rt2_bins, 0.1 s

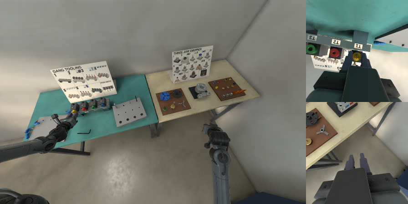R 531 -294 984, 61 -11 -79, -4 -99 11, 20. L 375 689 948, 76 43 -49, -49 87 0, 29. Base. Head 15 60. Camera 225 17 1675, 49 13 -86, 26 -97 0

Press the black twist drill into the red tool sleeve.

0 128 128 128 128 128 128 200 126 127 132 128 128 128 178 128 128 128 128 128
